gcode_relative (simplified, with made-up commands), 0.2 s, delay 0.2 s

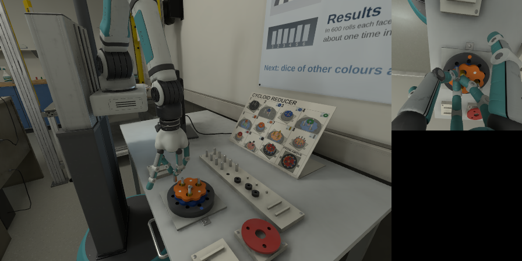R 221 -342 105, 0 0 -100, 80 -60 0, 6, tips 0 -10 146, 89 -29 145, 7 10 146, -6 8 147, -94 -31 144. Base. Camera 162 -835 436, 25 90 -37, 96 -28 -3

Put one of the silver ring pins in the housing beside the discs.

G91 G1 X-1.5 Y-0.3 Z-11.5 A0.0 B0.0 C0.0 S0.0
